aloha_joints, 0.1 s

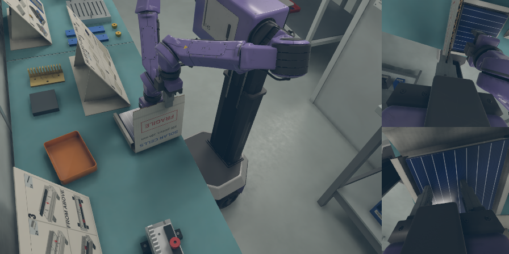R joints 113 -14 38 84 -35 -49 -7, 442 57 889, 0 0 -100, 100 -4 0, 61. L joints 130 43 53 116 -42 -86 83, 442 165 1078, 0 1 -100, -4 -100 -1, 2. Torso joints 832. Base. Camera 848 800 1820, -42 -51 -75, -83 54 10
[2.268, 0.746, 0.916, 2.024, -0.742, -1.497, 1.442, 0.02, 1.969, -0.252, 0.665, 1.473, -0.608, -0.848, -0.124, 0.65, 0.832, 0.000, 0.000, 0.000]

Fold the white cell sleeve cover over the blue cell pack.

[2.277, 0.740, 0.923, 2.017, -0.720, -1.510, 1.442, 0.00, 1.956, -0.255, 0.656, 1.470, -0.618, -0.832, -0.125, 0.65, 0.832, 0.000, 0.000, 0.000]
